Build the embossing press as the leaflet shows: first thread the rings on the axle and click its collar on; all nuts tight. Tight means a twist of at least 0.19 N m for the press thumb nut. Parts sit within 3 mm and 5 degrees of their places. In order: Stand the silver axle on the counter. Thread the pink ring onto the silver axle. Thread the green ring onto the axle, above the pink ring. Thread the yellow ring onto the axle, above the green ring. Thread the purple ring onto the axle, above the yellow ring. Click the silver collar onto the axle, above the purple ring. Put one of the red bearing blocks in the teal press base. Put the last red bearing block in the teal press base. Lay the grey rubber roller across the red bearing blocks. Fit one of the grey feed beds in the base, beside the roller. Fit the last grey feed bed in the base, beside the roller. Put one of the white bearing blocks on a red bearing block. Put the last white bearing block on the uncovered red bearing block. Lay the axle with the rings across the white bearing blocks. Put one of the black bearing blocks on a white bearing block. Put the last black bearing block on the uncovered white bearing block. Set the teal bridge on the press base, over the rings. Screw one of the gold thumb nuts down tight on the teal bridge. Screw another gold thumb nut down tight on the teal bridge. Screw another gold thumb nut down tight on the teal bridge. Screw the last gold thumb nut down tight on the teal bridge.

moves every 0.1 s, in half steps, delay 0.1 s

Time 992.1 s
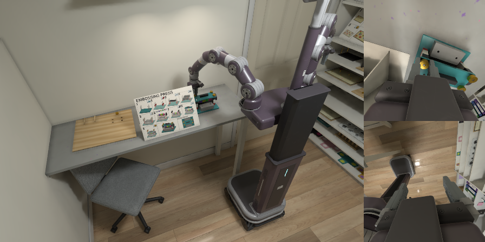C540 R731693613501600500594499534094e693602566 L509746611499600501588500547023e544644570

hold
hold
L498498499500494500500
L498498499500474500500
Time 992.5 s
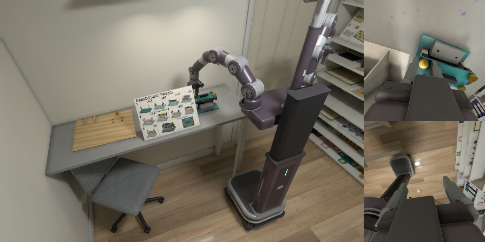C540 R731693613500600500594500534094e693602566 L509746610499600501588500548035e544644570

L501498498500450500500
L501498496500426500500
L501498496500410500500
L501498498502402501500
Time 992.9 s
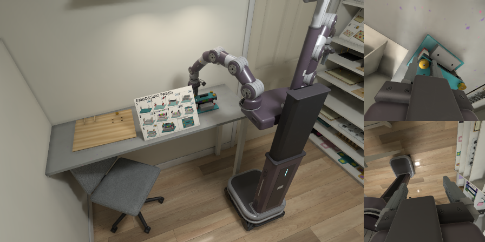C540 R731693613501600500594499534094e693602566 L509746610499600500559500581035e544644570

L500498500502400501500
L501498498501402498500
L501498498503402499500
L501498498502400501500
